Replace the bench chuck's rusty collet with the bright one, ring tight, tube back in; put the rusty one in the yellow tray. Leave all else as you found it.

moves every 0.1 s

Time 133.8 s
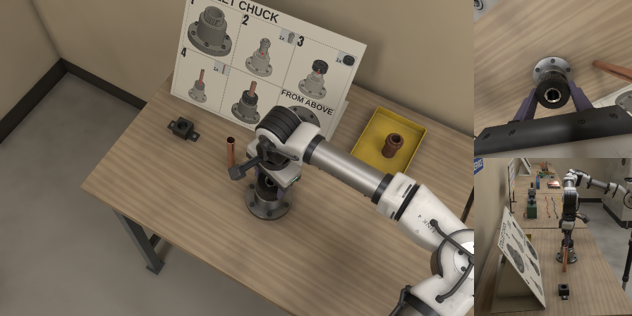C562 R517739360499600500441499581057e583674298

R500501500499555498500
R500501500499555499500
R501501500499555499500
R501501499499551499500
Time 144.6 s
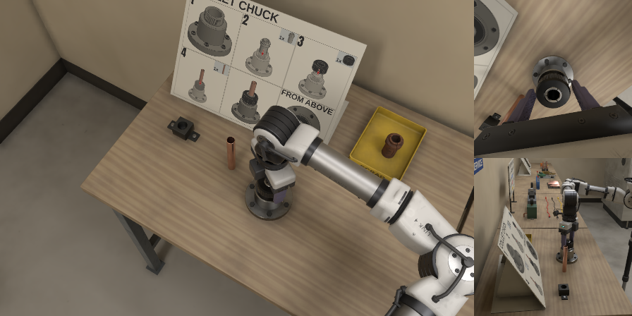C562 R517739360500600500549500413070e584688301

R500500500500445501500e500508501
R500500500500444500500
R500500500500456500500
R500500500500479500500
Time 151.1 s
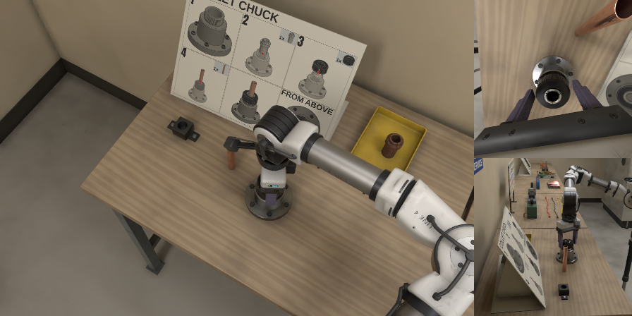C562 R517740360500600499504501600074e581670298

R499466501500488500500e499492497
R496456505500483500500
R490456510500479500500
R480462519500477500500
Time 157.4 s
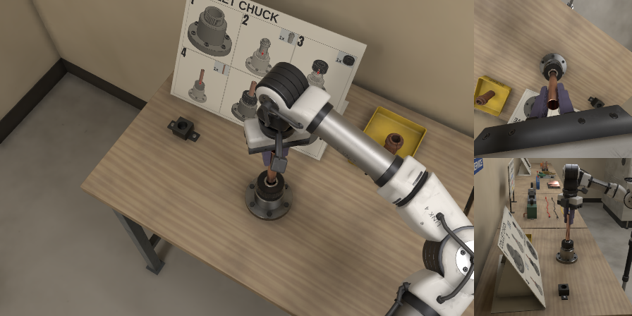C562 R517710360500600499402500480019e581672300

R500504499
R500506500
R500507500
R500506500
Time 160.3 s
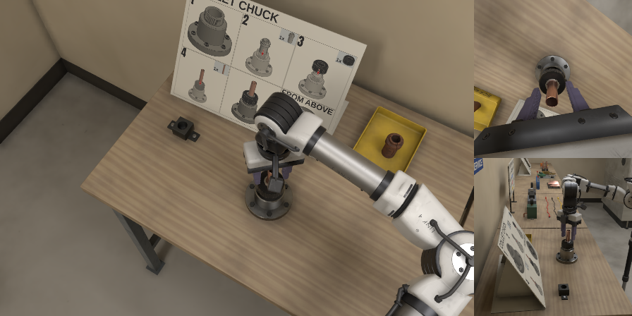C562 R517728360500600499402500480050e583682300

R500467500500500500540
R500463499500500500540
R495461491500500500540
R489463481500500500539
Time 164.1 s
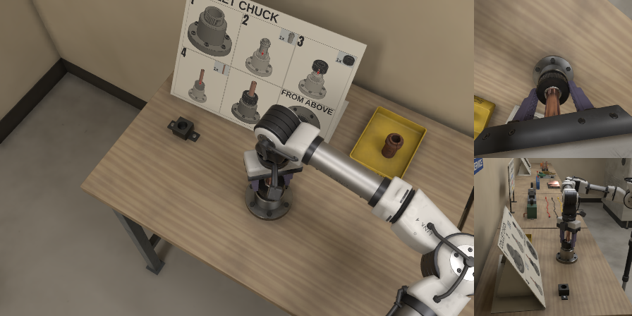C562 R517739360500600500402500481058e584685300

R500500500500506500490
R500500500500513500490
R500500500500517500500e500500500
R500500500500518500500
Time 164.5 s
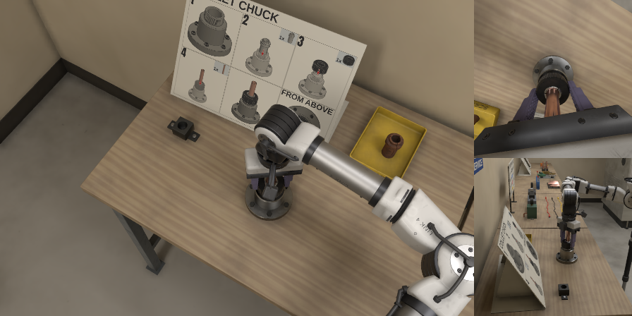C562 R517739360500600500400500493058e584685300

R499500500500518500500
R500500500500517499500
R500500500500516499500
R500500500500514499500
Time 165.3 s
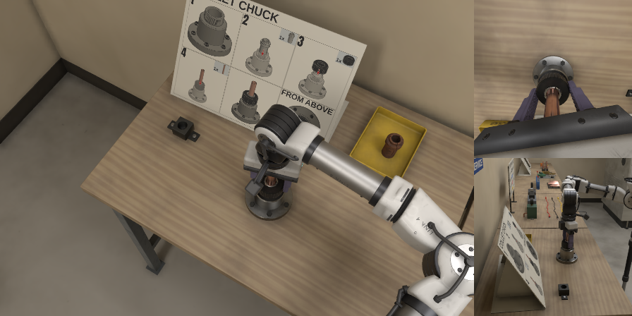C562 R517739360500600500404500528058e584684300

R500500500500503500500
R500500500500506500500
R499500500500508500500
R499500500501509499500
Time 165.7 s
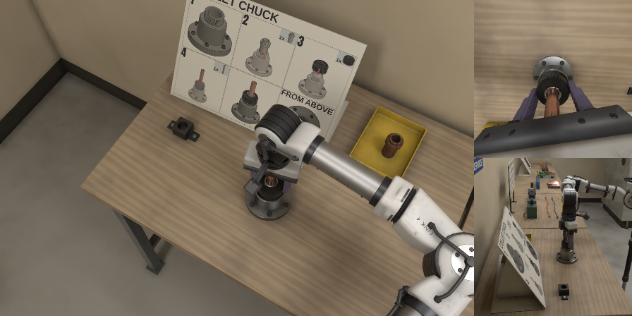C562 R517739360500600500405500532058e584684300

R499500500500507499500
R500500500500505500500
hold
hold
R499500500500502500522
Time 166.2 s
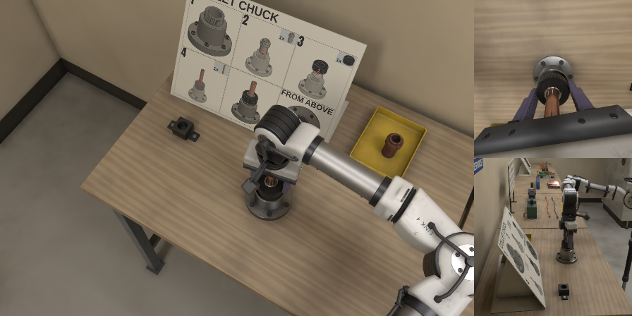C562 R517739360500600500407500536058e584683300

hold
hold
hold
hold
hold
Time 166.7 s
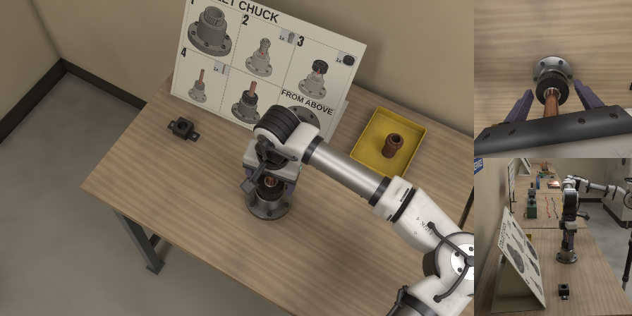C562 R517739360500600500407500538080e584683300

hold
hold
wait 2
R501489500500500500530
R501477500
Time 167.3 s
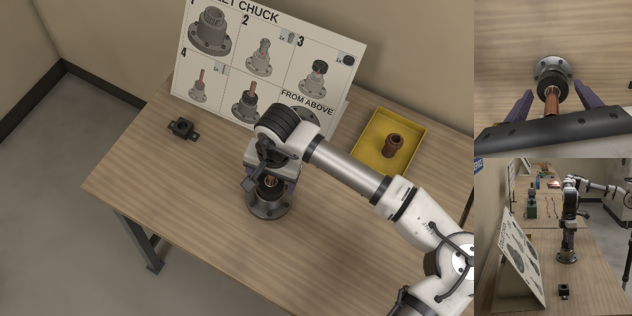C562 R517736360500600500408500538080e584682300

R500468500
R500465501e496487500
R500463500
R499463499
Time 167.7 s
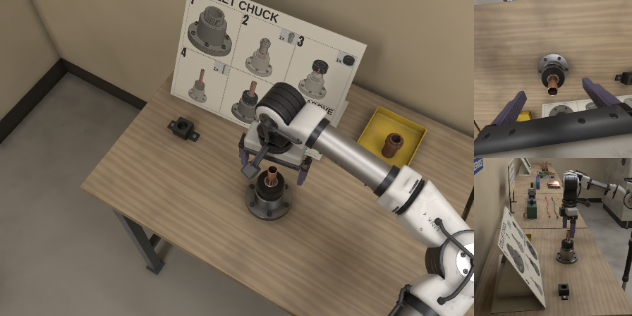C562 R517720360500600500407500538110e583676299

R494462491
R489464481
R483473469
R479483463500501500500
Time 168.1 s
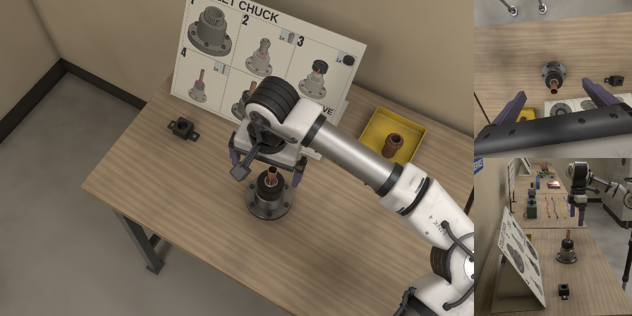C562 R511707350500600500408500538110e582668297

R480492465
R484497473
R491500485
hold
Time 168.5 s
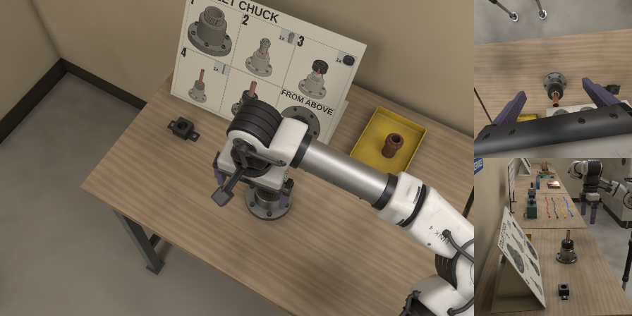C562 R506706341500600500408500539110e582664295

hold
R500500500
hold
hold
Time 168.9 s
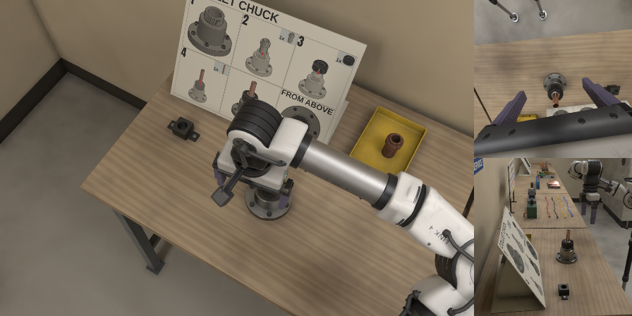C562 R506706340500600500408500539110e582665295

hold
hold
hold
hold
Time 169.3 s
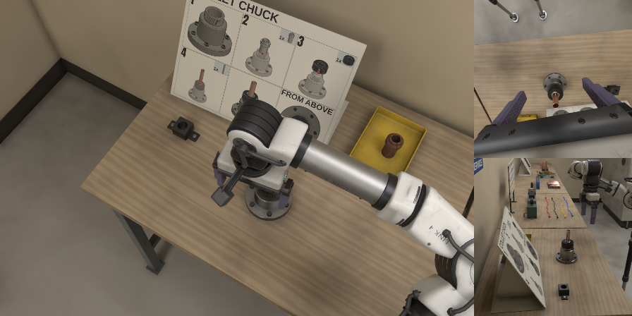C562 R506706341500600500408500539110e582665295

done
